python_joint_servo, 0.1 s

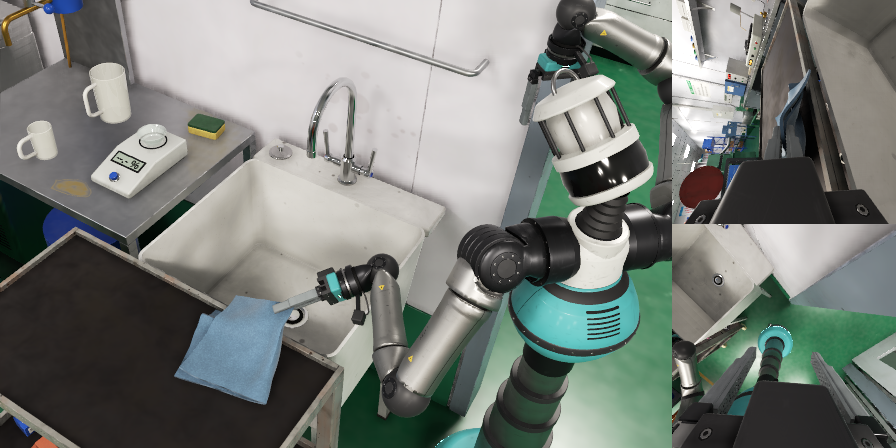R joints 123 26 -78 90 -58 115 -106, 334 -61 1287, 0 0 -100, 0 -100 0, 80. L joints -25 31 13 128 -37 -102 11, 214 517 957, 4 93 -35, 34 -34 -87, 5. Torso joints 292. Camera -708 677 2072, 70 -21 -68, -24 -97 4
right.servo_j([2.150, 0.458, -1.356, 1.566, -1.004, 2.001, -1.847])
right.gripper.move(0.080)
left.servo_j([-0.442, 0.540, 0.219, 2.234, -0.646, -1.775, 0.191])
left.gripper.move(0.005)
torso.move(0.292)

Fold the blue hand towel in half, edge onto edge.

right.servo_j([2.151, 0.457, -1.356, 1.563, -1.004, 2.002, -1.848])
left.servo_j([-0.442, 0.504, 0.142, 2.158, -0.763, -1.747, 0.212])
left.gripper.move(0.000)
